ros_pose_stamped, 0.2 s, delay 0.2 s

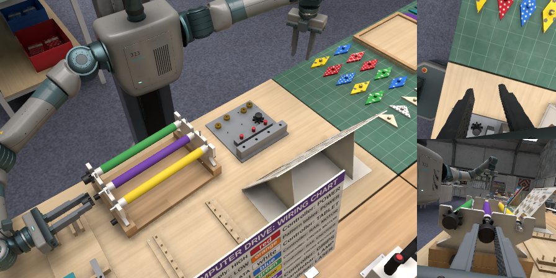R 530 -418 975, -15 99 0, 99 15 0, 28. L 397 498 1060, 0 0 -100, 87 50 0, 45. Base. Camera 1224 -318 1902, -58 28 -76, 49 87 -6
right_pose: {position: {x: 0.5304, y: -0.4175, z: 0.9753}, orientation: {x: -0.460, y: -0.537, z: -0.459, w: 0.538}}
right_gripper: {position: 0.0279}
left_pose: {position: {x: 0.3971, y: 0.4976, z: 1.0599}, orientation: {x: -0.501, y: -0.865, z: 0.001, w: 0.001}}
left_gripper: {position: 0.0453}
base: {forward: 0.0000, left: 0.0000, turn_left: 0.000}

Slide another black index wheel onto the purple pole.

right_pose: {position: {x: 0.5299, y: -0.4071, z: 0.9742}, orientation: {x: -0.460, y: -0.537, z: -0.460, w: 0.538}}
right_gripper: {position: 0.0003}
left_pose: {position: {x: 0.3971, y: 0.4978, z: 1.0599}, orientation: {x: -0.501, y: -0.865, z: 0.000, w: 0.001}}
base: {forward: 0.0000, left: 0.0001, turn_left: 0.000}
